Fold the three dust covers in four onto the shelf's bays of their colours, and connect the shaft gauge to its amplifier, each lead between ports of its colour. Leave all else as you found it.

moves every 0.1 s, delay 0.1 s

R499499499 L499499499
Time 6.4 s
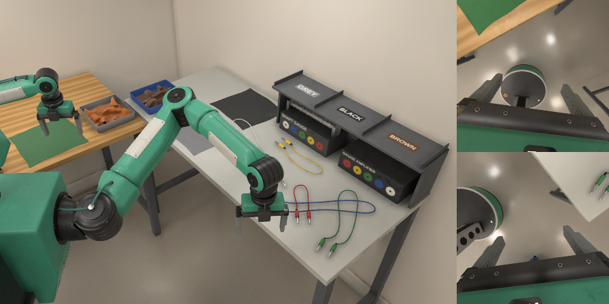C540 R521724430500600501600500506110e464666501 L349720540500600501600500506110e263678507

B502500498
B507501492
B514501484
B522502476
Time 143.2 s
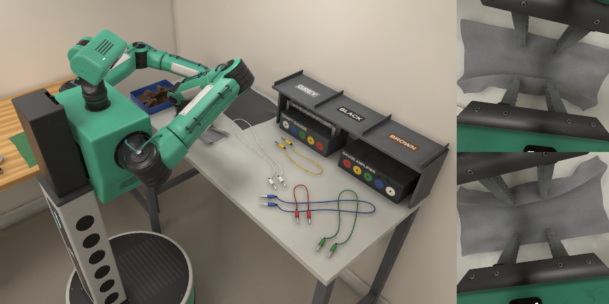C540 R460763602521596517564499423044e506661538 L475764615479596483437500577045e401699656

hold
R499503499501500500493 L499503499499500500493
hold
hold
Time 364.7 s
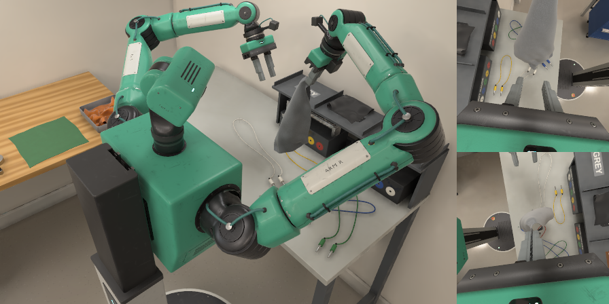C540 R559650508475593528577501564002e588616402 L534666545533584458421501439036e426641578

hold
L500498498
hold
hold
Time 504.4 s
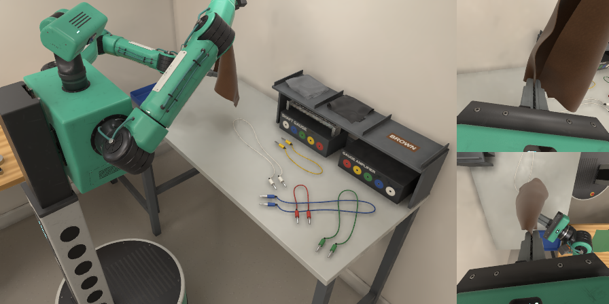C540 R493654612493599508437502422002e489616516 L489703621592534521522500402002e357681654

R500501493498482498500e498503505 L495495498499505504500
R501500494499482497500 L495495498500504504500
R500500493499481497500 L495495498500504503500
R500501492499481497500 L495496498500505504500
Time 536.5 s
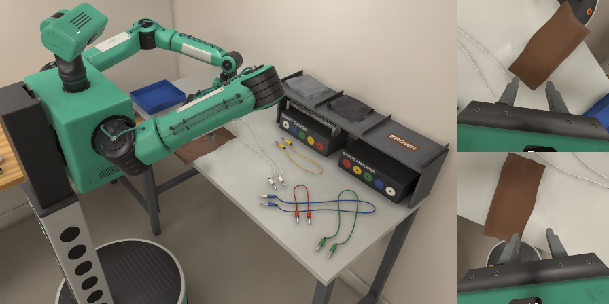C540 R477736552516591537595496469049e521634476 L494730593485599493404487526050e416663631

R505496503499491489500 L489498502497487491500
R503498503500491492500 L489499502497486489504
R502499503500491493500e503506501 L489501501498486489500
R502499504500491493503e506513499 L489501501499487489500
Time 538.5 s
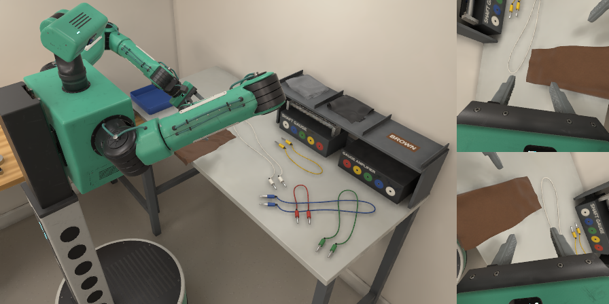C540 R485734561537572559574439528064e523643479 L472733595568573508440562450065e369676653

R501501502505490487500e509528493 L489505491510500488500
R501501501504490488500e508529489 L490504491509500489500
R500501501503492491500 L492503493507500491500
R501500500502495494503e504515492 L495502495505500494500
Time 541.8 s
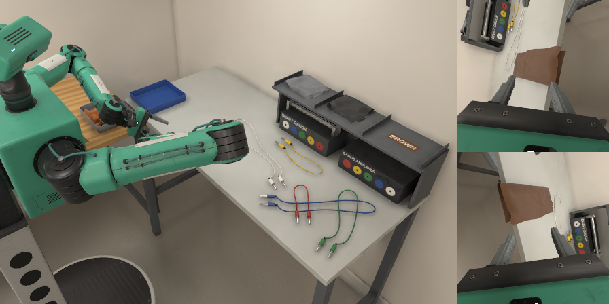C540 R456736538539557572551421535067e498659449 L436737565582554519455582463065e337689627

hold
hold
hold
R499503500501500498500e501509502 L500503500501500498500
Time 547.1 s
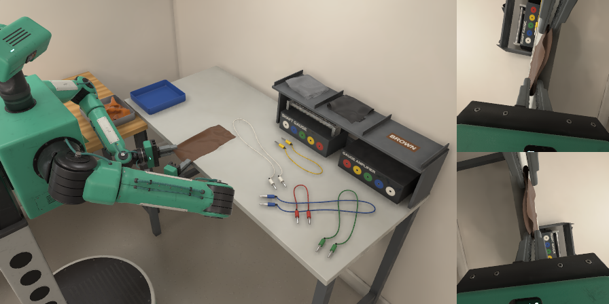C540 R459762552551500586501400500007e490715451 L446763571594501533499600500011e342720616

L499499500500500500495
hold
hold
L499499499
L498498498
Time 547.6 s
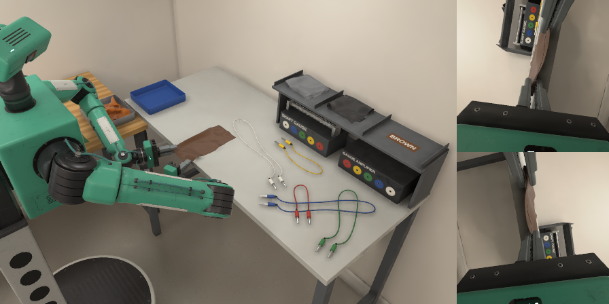C540 R459762552551500586501400500002e490715451 L446763571594501533499600500008e342720616

hold
hold
hold
R499498499 L499498499
R499496499 L499496499
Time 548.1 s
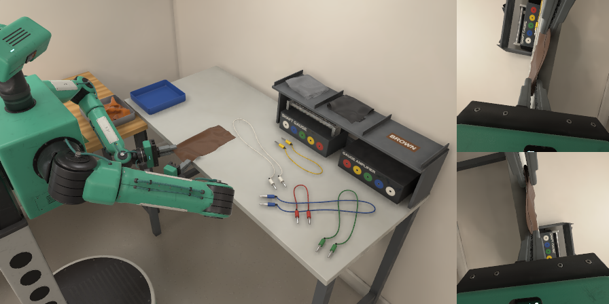C540 R459762552551500586501400499002e490715451 L446763571594501533499600500008e341720616

R499494498500500499500 L498493499501500499500
R498491498 L498491498
R497490498501500499500 L497490498
R497490498 L498491498500500499500
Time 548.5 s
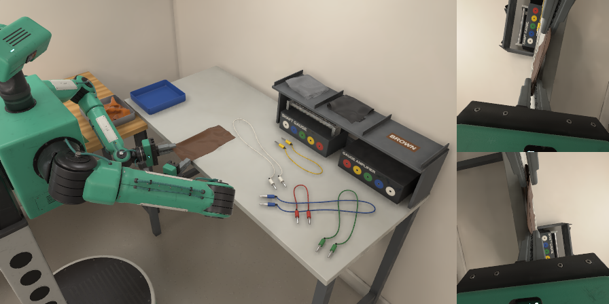C540 R458760552551500586500400500002e490714450 L445760570594500533500600501008e341720616

R498492498 L498493498
R499494499 L499495498
L499497499501500500500
L499498499
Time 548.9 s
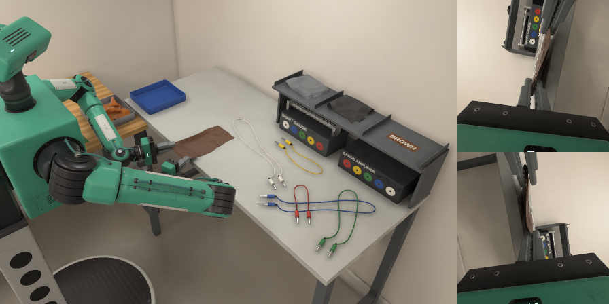C540 R458757551551499586499400499002e491713450 L445758570594499533501600501008e340719617

hold
hold
R500495500501500499500 L500494500e503495501
R501489501 L501489501e503492503
R504480502 L503481502500500499500e502490504
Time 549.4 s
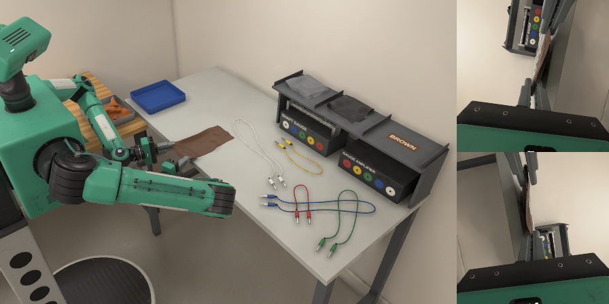C540 R458757551551498586499400499002e491713450 L445757570594499533501600501008e340718617

R506474504 L505475503e501487506
R507471506499500501500 L508470506499500501500
R508471507498501503500e508478499 L509471507498500503500
R510471507497501505500e508476498 L509471508497500504500
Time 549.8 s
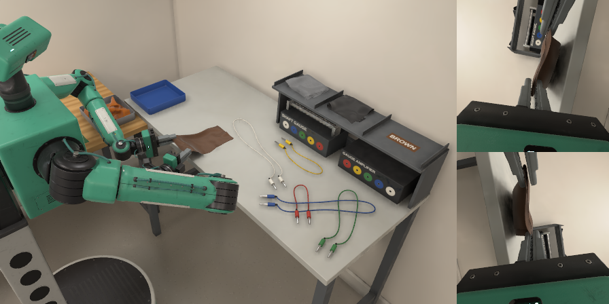C540 R460747553551499586499400499002e493707449 L447748572594499533501600501008e341713619

R510471508496500505500e508474497 L509472507496501505500
R510471508496500505500e507473498 L510471508495501505500
R511471508496500506500 L510472508495501505500
R511471508496500506500 L511472508496500506500
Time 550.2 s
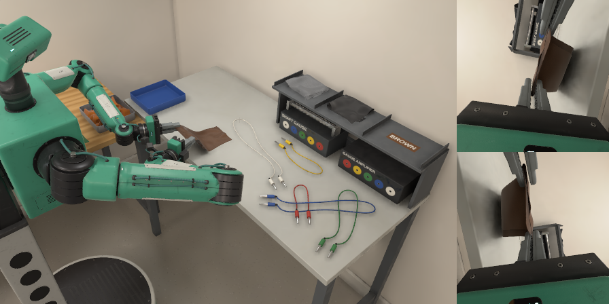C540 R464735557551507586506400504002e497696448 L451736575594507533494600495008e341703623

R510471509495500506500 L511472508496500506500
R510471509495501506500 L511471508495501506500e502471506
R511472508495501506500 L510472508495501506500e503469505
R511472508495500506500e503470498 L510473509495500506500e503469504
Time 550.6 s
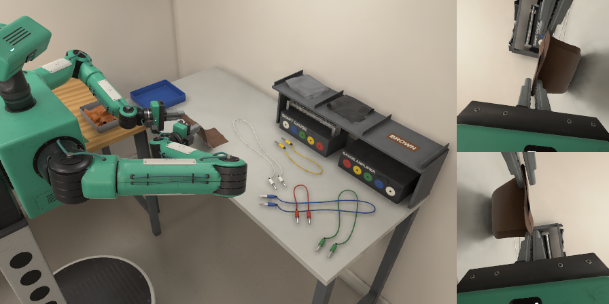C540 R469724561550518585515402512002e499685447 L456724579593518531485598488008e341692626

R511472509495500506500e502469499 L511473508495500506500
R511472509495500507500e501470499 L511472509495500506500e502484500
R511472509495500507500e500472498 L511473508495501507500e503471502
R511471509495500507500e499472498 L511473509495501507500e503463500
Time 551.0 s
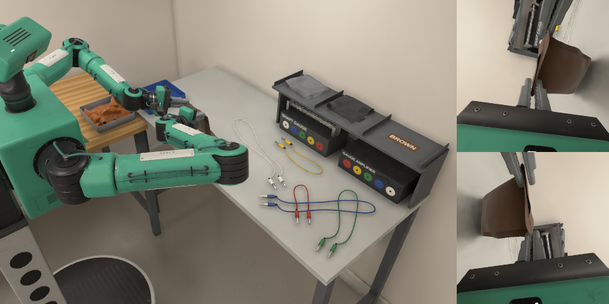C540 R474713564549528583523405519002e500673446 L461713583591528530477595481008e342681627

R511471508495501507500e498473499 L511472509495500506500e503465500
R511471507495501507500e497474500 L511473508495500507500
R510472508496500506500e496472500 L510472508495500507500
R509471507496500506500e496474499 L509471507495501506500
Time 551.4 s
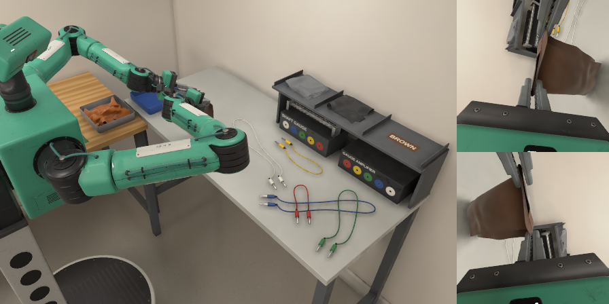C540 R479701568546539580533409526002e499661445 L466702588588539526468591474008e343667627

R508470505496500505500e495476500 L508472505496501505500
R507469504496500505500 L507470504496500505500
R506469504496500505500 L506470503496500505500
R506471503497500504500 L506470503497500504500
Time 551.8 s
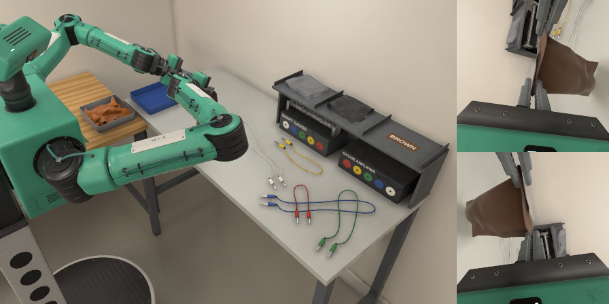C540 R483689571543548577539414532002e497650444 L470690591585548523460586468008e344655625

R505473503497500504500 L506473503497500503500
R504478502498500503500 L504479502498500503500
R502484501499500502500 L502486501499500502500
L500493499499500501500
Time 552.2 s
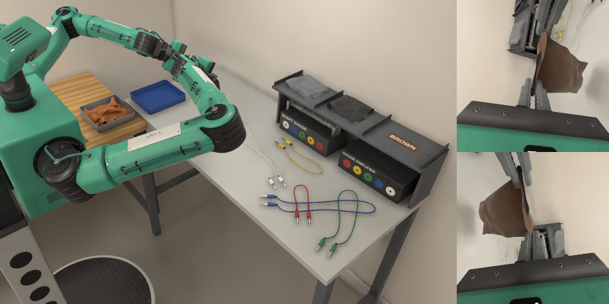C540 R485678573540554574544418536002e495643444 L473679592582553521456582464008e345648623

R500497500 L500496499
hold
R499499499
hold
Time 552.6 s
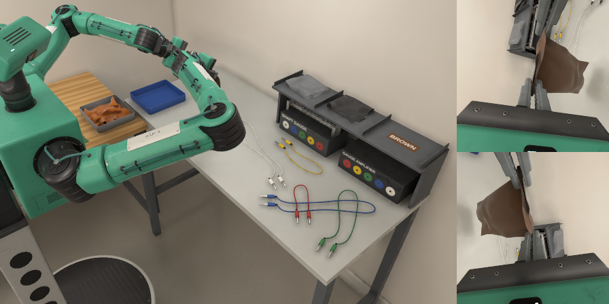C540 R486677573539554574545418536002e495642444 L473677592582554520455582463008e345647623

hold
hold
R499499498
Re499497501
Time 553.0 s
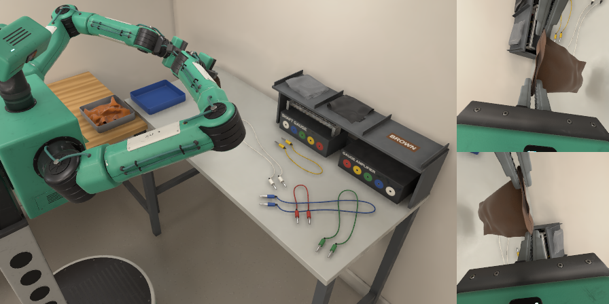C540 R485677573540554574545418536002e495642444 L473677592582554520455582463008e345647623

R499499499
hold
hold
hold
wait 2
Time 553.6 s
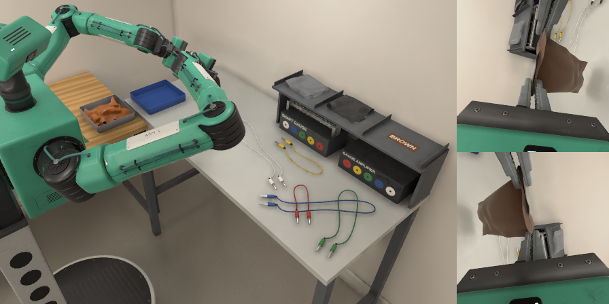C540 R485677573540554574545418536002e495641443 L473677592582554520455582463008e345647623

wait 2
B500498500
B502493500
B504487500
B507481500
B509474500
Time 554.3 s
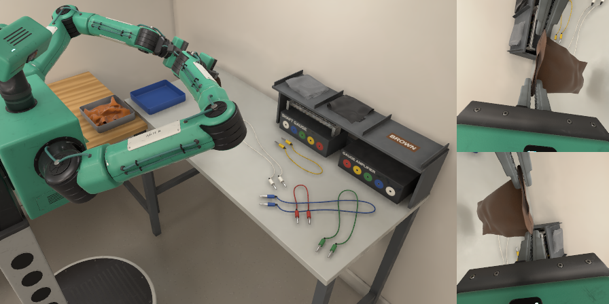C540 R487676572540554574544418536002e497641442 L475677591582554520455582463008e347647621

B511468500
B512463500
B514458500
B516452500
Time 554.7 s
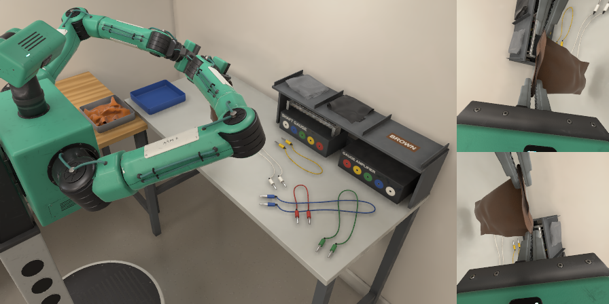C540 R499677564540554574545418536002e508641435 L487678584582554520455582463008e359647614

B517447499
B518444499
B520440500
B522436500
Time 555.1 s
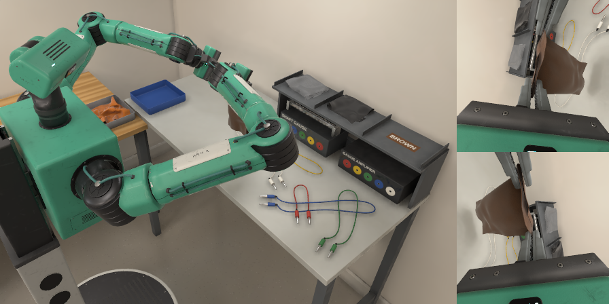C540 R519677552540554574545418536002e527641422 L506678571582554520455582463008e378647602

B522433500
B522432499
B523430499
B524429500
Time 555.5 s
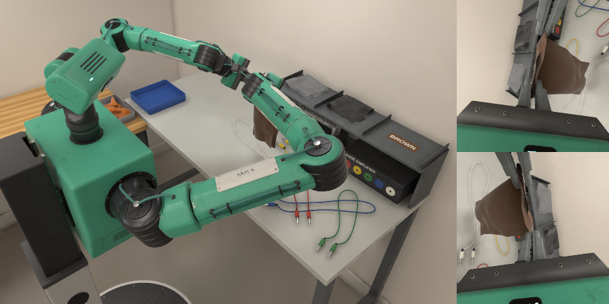C540 R543677536540554574545418536002e552641406 L531678555582554520455582463008e403647586

B524428500
B524428499
B524430499
B523431500
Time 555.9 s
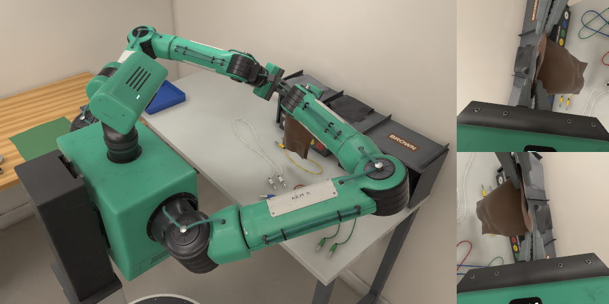C540 R571677518540554574545418536002e579641389 L559678538582554520455582463008e430647569

B522432500
B521435500
B521438499
B520441500
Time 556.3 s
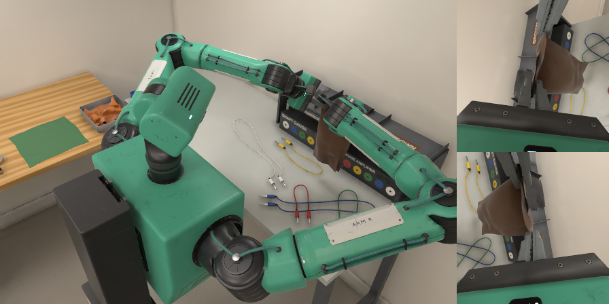C540 R596677502540554574545418536002e605641373 L584677521582554520455582464008e456647553

B518445500
B517449500
B515455499
B514459499
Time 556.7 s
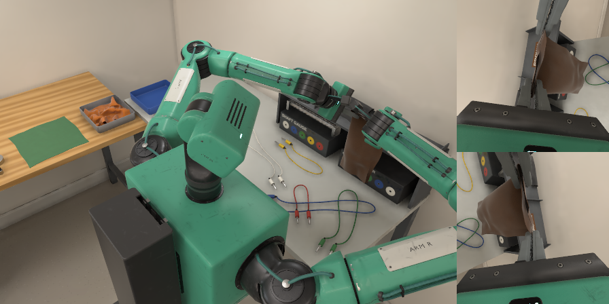C540 R617677488540554574545418536002e625641359 L605678508582554520455582464008e477647539

B512465500
B510470500
B507477500
B506483500
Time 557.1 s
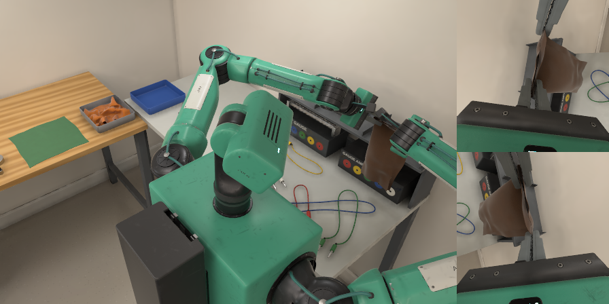C540 R631677480540554574545418535002e639641350 L619678499582554520455582464008e491647531

B504489500
hold
hold
hold
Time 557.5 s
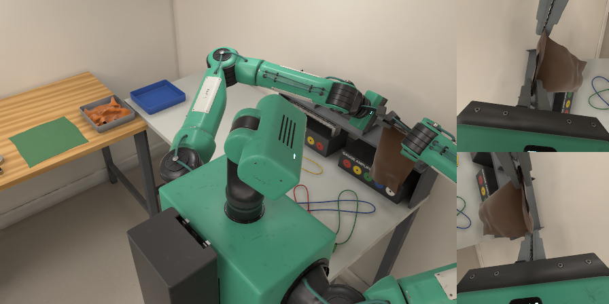C540 R636677477540554574545418535002e644641347 L624678496582554520455582464008e495647528

hold
hold
hold
hold
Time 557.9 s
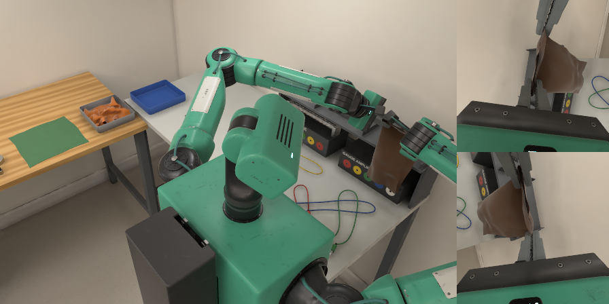C540 R635677477540554574545418536002e644641348 L623677497582554520455582464008e495647528

hold
hold
hold
hold
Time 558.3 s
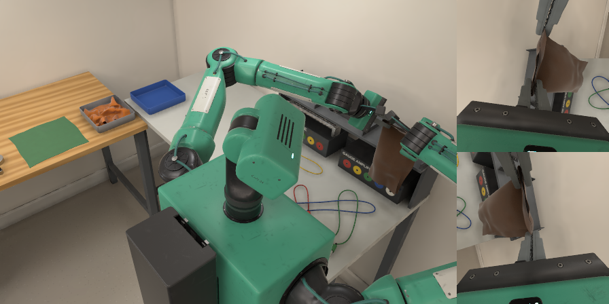C540 R635677477540554574545418536002e644641348 L623677496582554520455582464008e495647528

hold
hold
hold
hold
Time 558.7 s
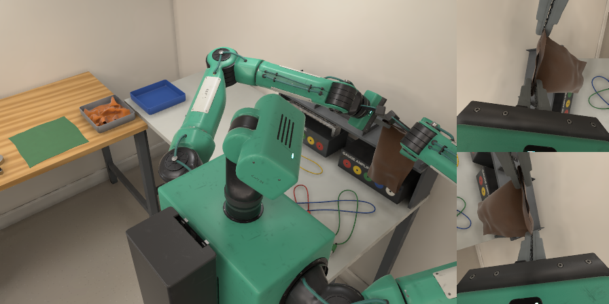C540 R635677477540554574545418536002e644641348 L623677496582554520455582464008e495647528

hold
R501499502 L501499502
R503499505 L503499505
R507499511 L507499510
R510499515500499500500 L510499515500499500500
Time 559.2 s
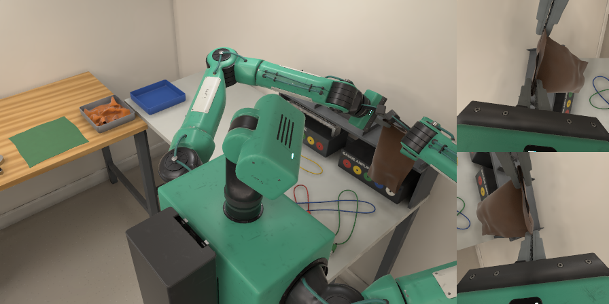C540 R636677478540554574545418536002e643641348 L624677498582554520455582464008e495647528

R512499517 L511499518
R513500517 L512499518
R514499517501499500500 L513499517
R515498517e498502514 L514499516500499500500
